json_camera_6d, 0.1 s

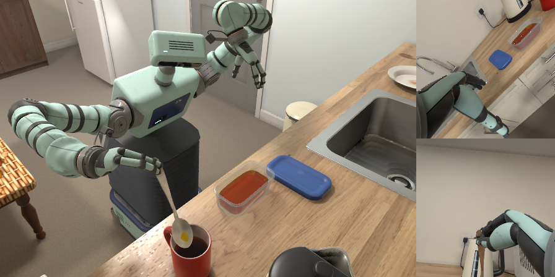R -97 56 586, 95 29 11, 18 -24 -95, 0, tips 14 34 104, 20 43 106, 7 43 105. L 119 -182 988, 0 80 60, -71 -42 56, 81, tips 13 10 103, 18 -89 104, 3 -90 105. Camera 616, 0 -80 -60
{"right": {"position": [-0.097, 0.056, 0.586], "rotation": [0.249, -0.927, 0.282, 0.184, -0.241, -0.953], "gripper": 0.000, "thumb": [0.014, 0.034, 0.104], "index": [0.020, 0.043, 0.106], "middle": [0.007, 0.043, 0.105]}, "left": {"position": [0.119, -0.182, 0.988], "rotation": [-0.701, 0.432, -0.568, -0.713, -0.423, 0.559], "gripper": 0.081, "thumb": [0.013, 0.010, 0.103], "index": [0.018, -0.089, 0.104], "middle": [0.003, -0.090, 0.105]}}

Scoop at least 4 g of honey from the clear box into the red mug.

{"right": {"position": [-0.091, 0.053, 0.576], "rotation": [0.265, -0.940, 0.215, 0.246, -0.149, -0.958], "gripper": 0.000, "thumb": [0.017, 0.061, 0.090], "index": [0.015, 0.026, 0.098], "middle": [0.003, 0.031, 0.097]}, "left": {"position": [0.120, -0.183, 0.989], "rotation": [-0.701, 0.431, -0.569, -0.713, -0.423, 0.559], "gripper": 0.081, "thumb": [0.013, 0.010, 0.103], "index": [0.018, -0.089, 0.104], "middle": [0.003, -0.090, 0.105]}}
